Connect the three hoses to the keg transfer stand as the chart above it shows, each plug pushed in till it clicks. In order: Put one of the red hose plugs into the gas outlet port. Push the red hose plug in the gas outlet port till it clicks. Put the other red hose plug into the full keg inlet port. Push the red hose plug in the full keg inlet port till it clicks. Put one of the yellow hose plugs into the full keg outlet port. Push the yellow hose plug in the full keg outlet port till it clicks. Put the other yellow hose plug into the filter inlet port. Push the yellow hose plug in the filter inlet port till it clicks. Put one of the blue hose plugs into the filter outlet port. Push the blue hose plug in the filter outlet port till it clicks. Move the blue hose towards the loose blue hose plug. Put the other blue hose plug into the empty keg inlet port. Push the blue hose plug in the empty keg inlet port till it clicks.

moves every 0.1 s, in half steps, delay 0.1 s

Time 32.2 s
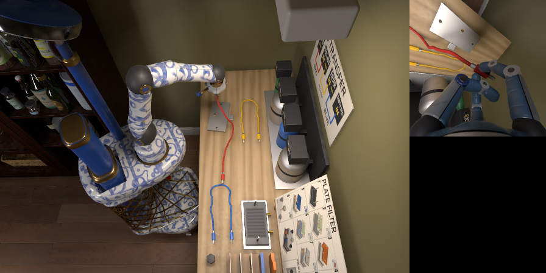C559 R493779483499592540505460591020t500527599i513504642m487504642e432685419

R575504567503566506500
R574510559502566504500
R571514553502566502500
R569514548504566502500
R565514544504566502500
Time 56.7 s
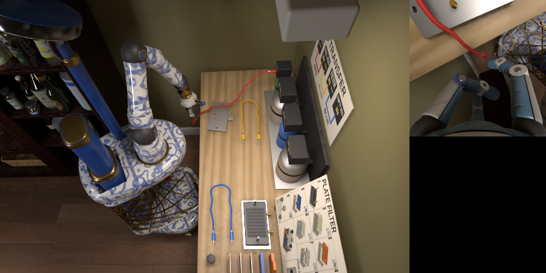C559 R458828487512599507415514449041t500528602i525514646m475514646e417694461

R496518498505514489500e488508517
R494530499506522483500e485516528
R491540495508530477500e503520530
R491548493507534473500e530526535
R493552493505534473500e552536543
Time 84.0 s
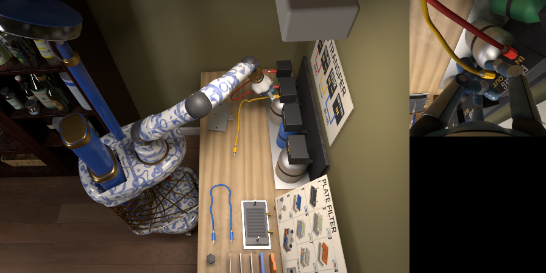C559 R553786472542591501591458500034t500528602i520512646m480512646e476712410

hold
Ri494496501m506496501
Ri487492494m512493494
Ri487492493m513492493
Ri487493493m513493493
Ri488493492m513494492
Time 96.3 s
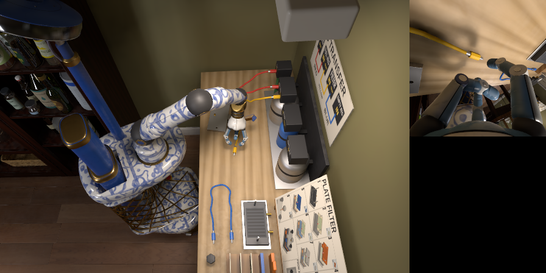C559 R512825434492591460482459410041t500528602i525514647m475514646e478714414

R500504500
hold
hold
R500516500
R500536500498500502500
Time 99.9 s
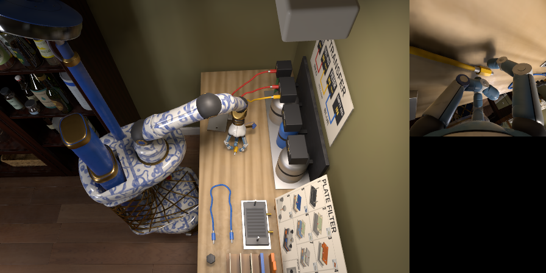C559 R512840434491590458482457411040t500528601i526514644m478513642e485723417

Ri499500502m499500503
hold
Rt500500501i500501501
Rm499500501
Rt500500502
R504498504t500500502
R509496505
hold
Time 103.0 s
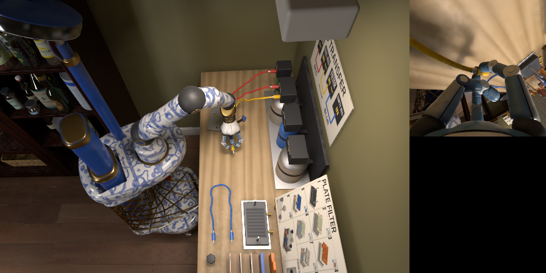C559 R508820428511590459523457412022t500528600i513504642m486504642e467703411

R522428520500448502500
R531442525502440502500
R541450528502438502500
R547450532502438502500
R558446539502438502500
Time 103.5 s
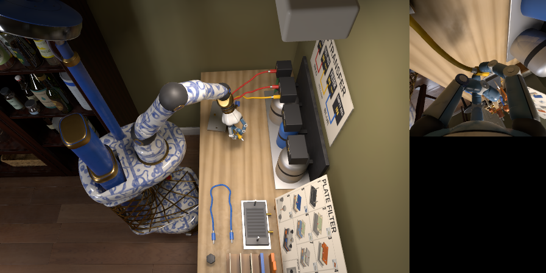C559 R516805434528591470562459433022t500528600i513504642m486504642e457696408

R567442544502438502500
R570444541500436502500
R570450539500438500500
R567458532502444500500
R564468522502452500500
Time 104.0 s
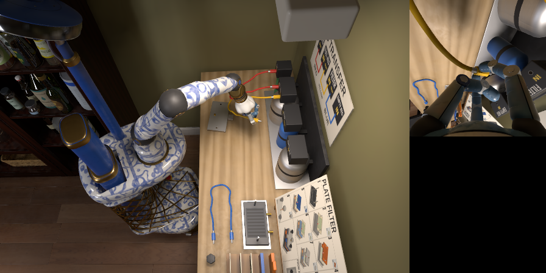C559 R534790446538592490589461477022t500528600i513504642m486504642e457697402

R563480512500466500500
R559490506500478500500
R550496501502488500500
R538498498502494498500
R520500500
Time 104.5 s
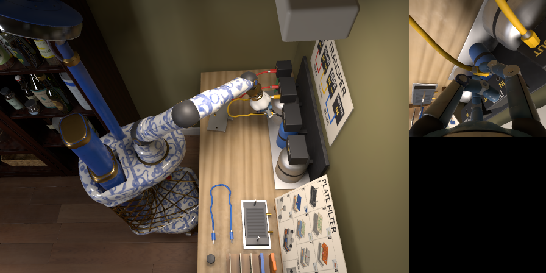C559 R551787449538592500592462499021t500528601i513504642m486504642e467707397

R506500501
hold
hold
hold
hold
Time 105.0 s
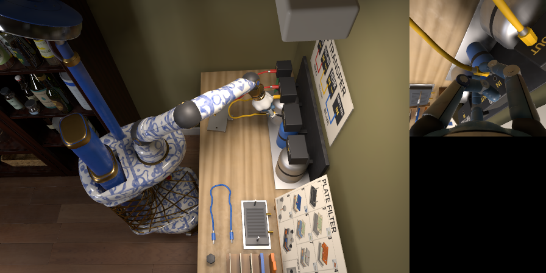C559 R552787449539592500592461500022t500528600i513504642m486504642e468707397

hold
hold
hold
hold
hold
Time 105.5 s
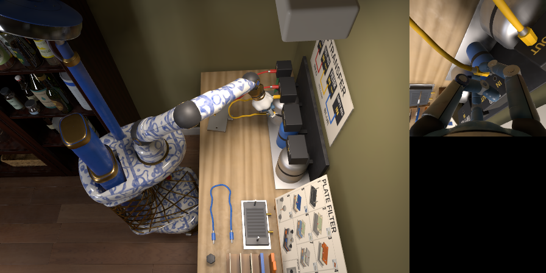C559 R551787449539592500592461499022t500528600i513504642m486504642e468707397

hold
R507492491500496500500
R515488485500494502500
R519492486500496502500
R520498494
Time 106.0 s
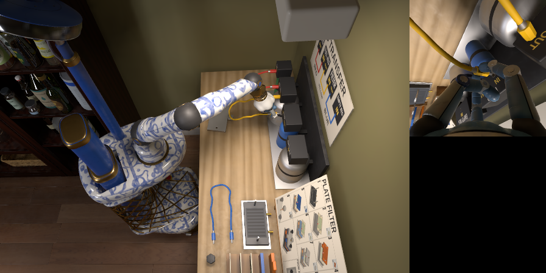C559 R554785447538592501592462502021t500528600i513504642m486504642e468708395

R520500500
R518502500
R520502500
R520500500
R514500499
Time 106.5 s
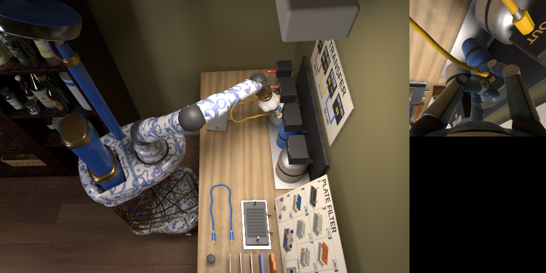C559 R558785447538592501592462502021t500528600i513502641m486502641e471711396

hold
R506502499500500498500
hold
hold
hold
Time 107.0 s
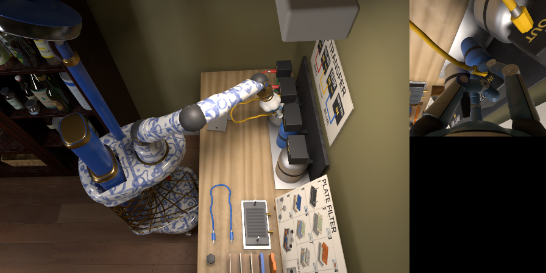C559 R559785447539592501592461502020t500528600i513501641m486500640e472711396

Ri505503499m495503499
Ri505505499m495505499
Ri505506499m496506499
R500500500t500500501i506506500m494507500
Rt500500502i506506504m494507504
Rt500500501i501503503m500503503
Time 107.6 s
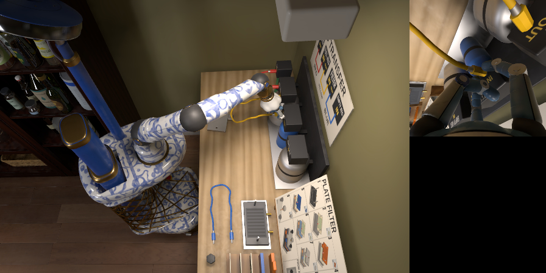C559 R560785447539592501592461502030t500528601i519507640m481507639e472712396

Rt500499498i497501503m504501503
Ri497501502m504500502
Ri499501503m501501503
Rt500500499m499501503
Ri501501502m498501502
Rt500500501
R498500500
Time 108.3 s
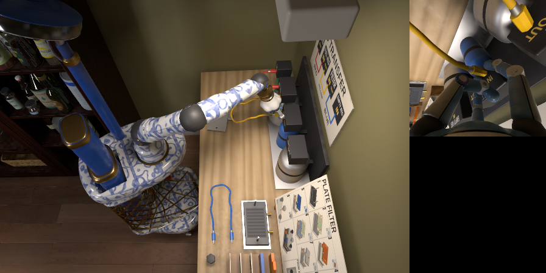C559 R560785447539592501592461502032t500527599i520511646m480511646e472712396

R486502501500502498500t500501502
R474504501500504496500t500501502
R468504501500504496500t500501502
R470504501500504498500
R482502500500502498500
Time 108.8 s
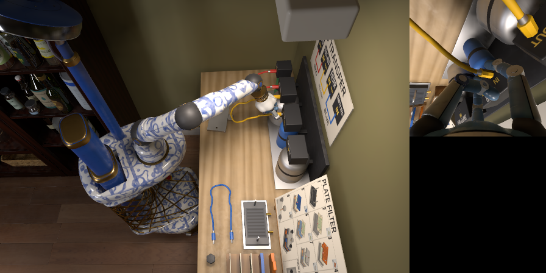C559 R554786447541591500591459500033t500529602i520511647m480511646e469708396

hold
hold
hold
Ri493496501m506497501
Ri487493494m513493494
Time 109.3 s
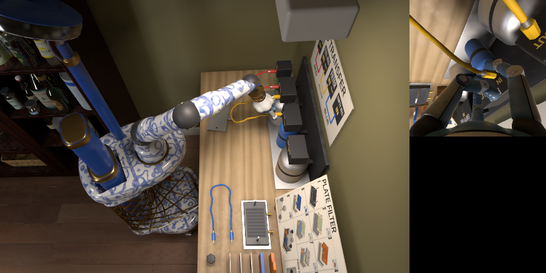C559 R553787447542591500591458500033t500529603i520511647m480511646e467706396

Ri487492494m513493494
Ri487493493m513493493
Ri487493492m513493492
hold
Ri488495492m512495492
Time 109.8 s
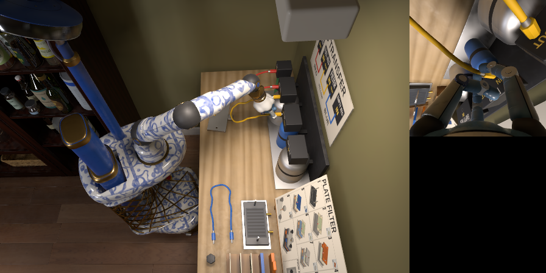C559 R553787447542591500591458500019t500529603i510505643m489505643e467707396

Rt500499498i488496493m512496493
Rt500499497
hold
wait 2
R504498502
R512498501
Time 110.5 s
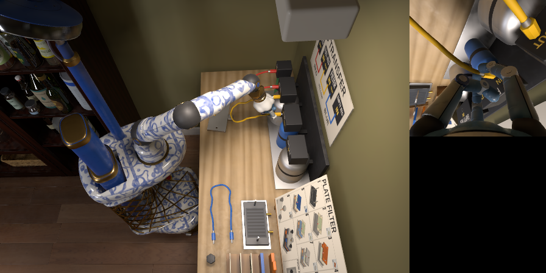C559 R554786447542591500591458500017t500528600i510503642m489503642e468707396

R520500500
R522502500
R524500500
R526500499
R526502499t500500499
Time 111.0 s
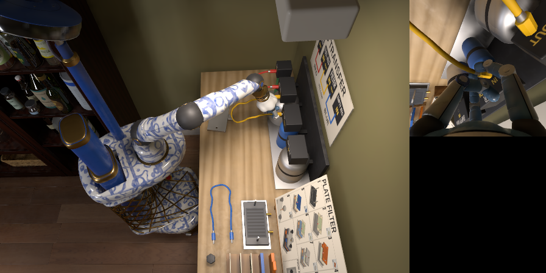C559 R557786447541591500591459500018t500527600i510495639m489495639e470709397

R526504499i489507497m511507497
R520502498i490508498m511508498
R516502498t500500501i489508498m512508498
R504502500
R494502501
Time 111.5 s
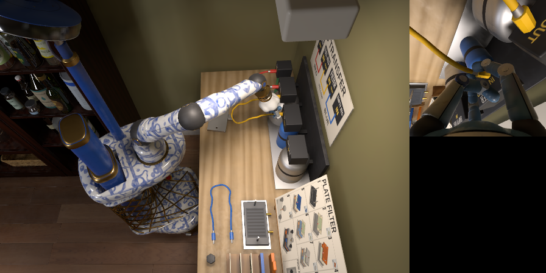C559 R559786447541591500591459500020t500528599i510492638m489492638e472711397

R484502502
R480502502
R486502501t500501501
Rt500500499i488498493m513498493
Ri488496493m513496493
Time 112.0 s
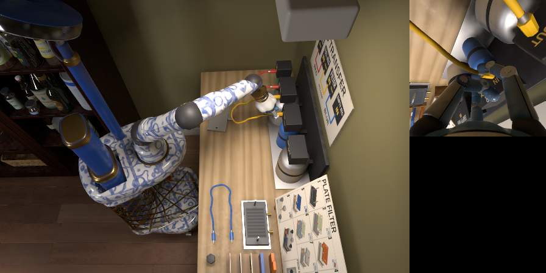C559 R556787447542591500591458500016t500528599i510502642m489502642e469708396

hold
Ri506503499m495503499
Ri506504499m494504499
Rt500500501i506504499m494504499
Rt500500502i506504499m494504499
Ri509507502m491507502
Rt500501502i509508505m491508505
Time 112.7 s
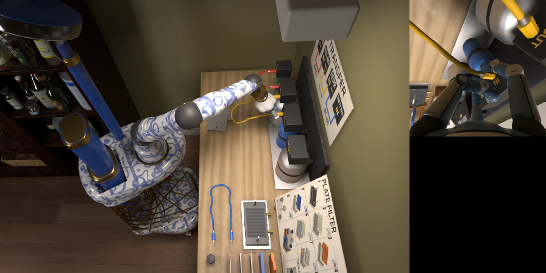C559 R555787447542591500591458500026t500528600i516506640m483506640e469708397

Ri505506504m496505504
Rt500500498i503503503m499503503
Ri501502502m500501502
Ri501501502
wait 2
R496480500500502500500t500500501
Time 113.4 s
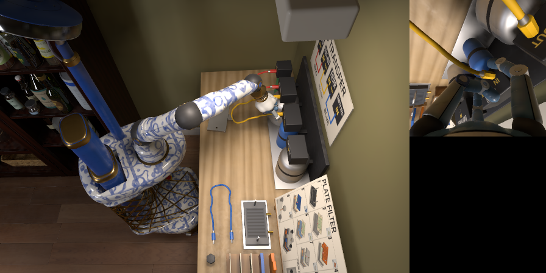C559 R555787447542591500591458500040t500528599i525514647m475514646e469708396

R488462497500506500500
R476454478500512500500t500500502
R463456453500516500500t500500502
R454478422500522500500
R448506403500526500500t500500501
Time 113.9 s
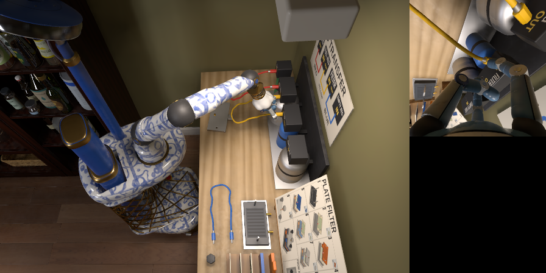C559 R551778442542591497590458492040t500528601i525514647m475514646e461702395

R447522393500526502500
R449526390500528502500
R453528388500532500500
R455530390498534500500
R456530394498538502500
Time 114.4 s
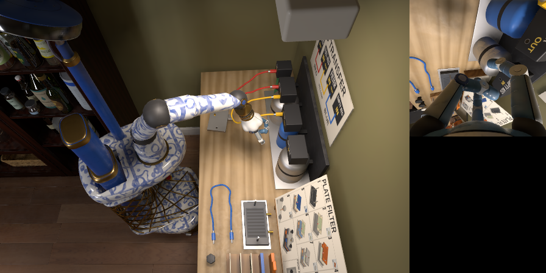C559 R537783413540590486585457469040t500528602i525514647m475514646e443694390

R458532396500542502500
R458534398500544500500
R454538398498548500500
R456538398498550500500
R460540395498552500500
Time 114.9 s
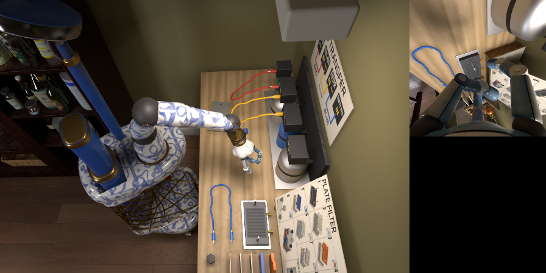C559 R523793381531590470563457436040t500528602i525514647m475514646e437692389

R460542395498552500500
R456542396498550502500
R458544398498546500500
R464548397498544500500
R466554399498538500500
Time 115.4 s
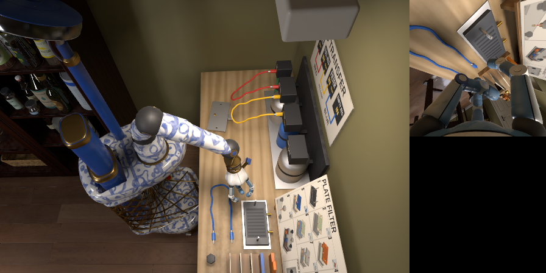C559 R511805352514590460528457414040t500528602i525514647m475514646e441697380

R468558401498532500500e517542444
R469556411498526500500
R473550426498522500500
R482538456498518500500
R490528481498512500500
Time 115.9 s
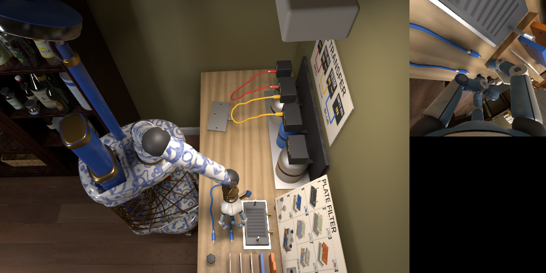C559 R503818330503590457506457410040t500528602i525514647m475514646e444706369

R498516496498506500500
hold
hold
hold
R502512500
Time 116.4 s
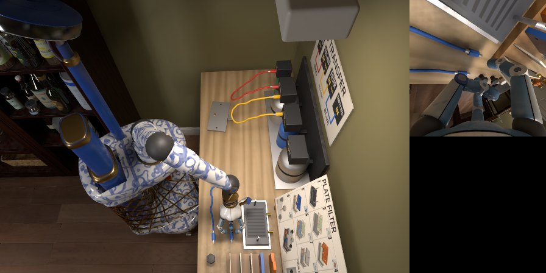C559 R502822328500590457501457410040t500528602i525514647m475514646e446708368

R502526500
R502542498502498498500
R502552498
R502552500
R500544500
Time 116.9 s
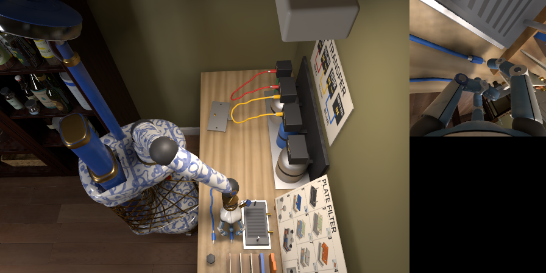C559 R502831327501590457501457410040t500528602i525514647m475514646e449713365

R500532500
R500522500
R500512500
hold
R500498500
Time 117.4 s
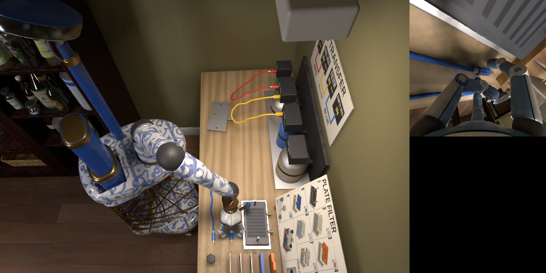C559 R502839327501590457501457410040t500528602i525514647m475514646e453718363

hold
Ri492496500m507497501
Ri490495498m510495498
Ri487492494m514493494
Ri487492493m513492493
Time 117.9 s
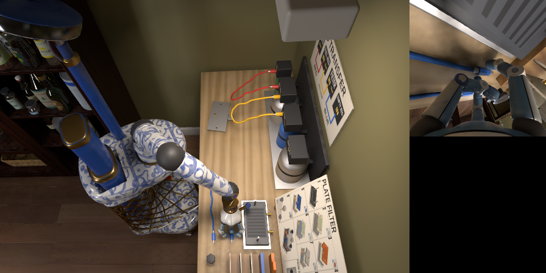C559 R502839327501590457501457410033t500528602i520512647m480512647e453717363

Ri488493493m512493493
Ri487494492m513494492
Ri486496492
Ri487498493
Rt500500499m513498494
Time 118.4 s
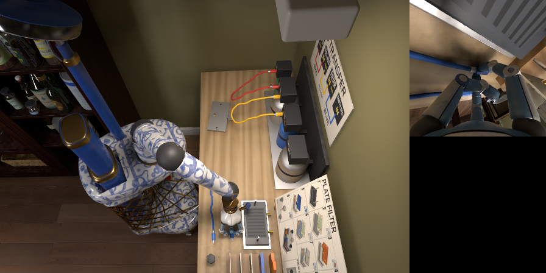C559 R502839327501590457501457410021t500528602i513504642m487504642e453717363

Rt500500498
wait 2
Ri505503499m496503499
Rt500500501i506504499m494504499
Rt500500502i506503499
Ri506504498m494504498
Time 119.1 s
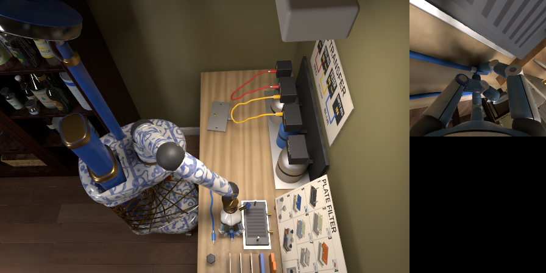C559 R502839327501590457501457410026t500528601i517506641m484506641e453717363

Ri510507503m490507503
Rt500500498i506506504m494506504
Rt500500497i501503503m499503503
Ri499501503m501501503
Ri499501503m500501503
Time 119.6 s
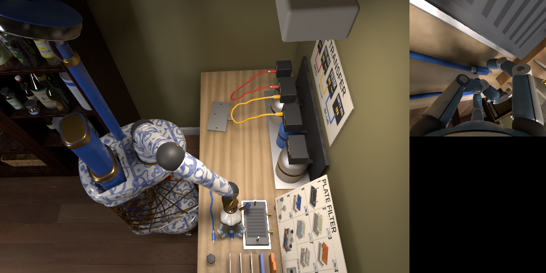C559 R502839327501590457501457410040t500528600i525513643m476513644e453717363

Ri501501503
Rt500500501
hold
R500500502t500500502
R501502508t500500502
R503504512t500500502
R503504510
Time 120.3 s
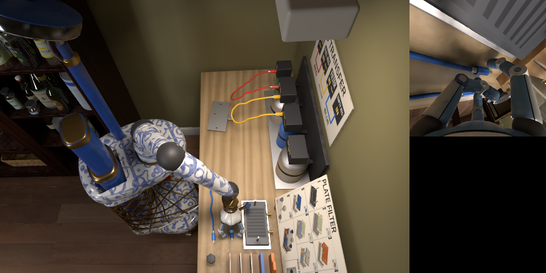C559 R502839328502590457501457410041t500528601i525514647m475514646e453717363

hold
hold
hold
Ri494497501m506496501
Ri486493494m513492494
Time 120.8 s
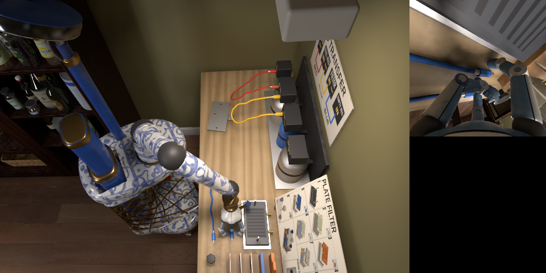C559 R503840329501590457501457410041t500528602i525514647m475514646e454718364

Ri486493494m513492494
Ri487492493m513493493
Ri488493493m512494493
Ri487494492m513495492
Ri487497493m513497493
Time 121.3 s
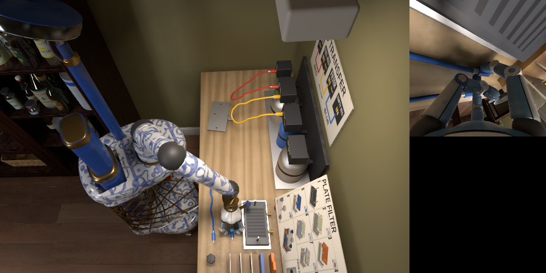C559 R503840329501590457501457410022t500528602i514505642m486505642e454718364

Rm512499494
Rt500500499
Rt500500498
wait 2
R498480502500498500500
R495458507
R491434513502498500500e464456518
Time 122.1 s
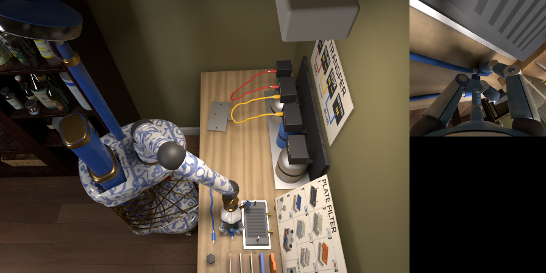C559 R503837330502590457502457410022t500528600i514504641m486504641e452714365

R492418523502496500500e456446526
R502412542500494500500e464444542
R514416565500490502500e473448551
R524430586502480502500e479456552
R530444598502466502500e481462550
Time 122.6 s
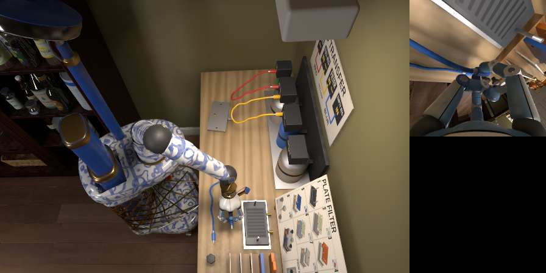C559 R504815341505590458508457410022t500528600i514504641m486504641e443700377

R534454605502454502500e482468546
R539460609502448502500e484472542
R541464611502446502500e487478535
R543464612502446502500e491484529
R543466610502448502500
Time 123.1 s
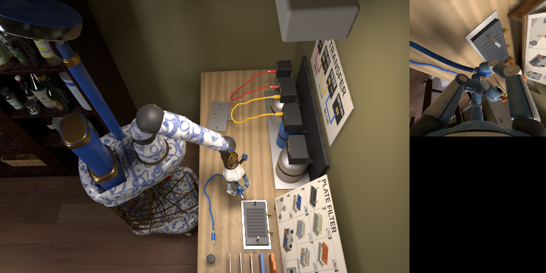C559 R513805367520591463543458420022t500528600i514504641m486504641e439694386

R539468611502450502500
R537468613502452500500
R537468613504454500500
R539470615504454502500
R543472614502454502500
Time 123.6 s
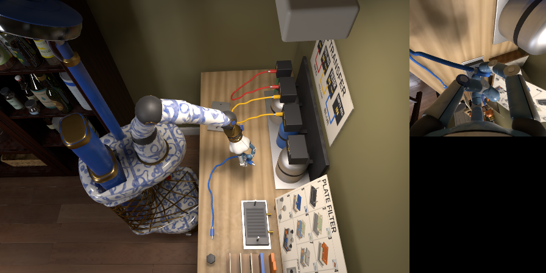C559 R524796398533591476574459447022t500528600i514504641m486504641e439692392

R545472612502454502500
R546474606502454502500
R549476592502454500500
R552482577502458500500
R557490549502470500500
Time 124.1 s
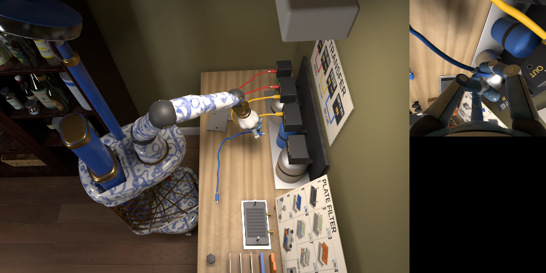C559 R536789427538592492591461483022t500528600i514504641m486504641e450697390

R562496520500480500500
R555498505500488498500
R542500502500494498500
R522500500
R508500499
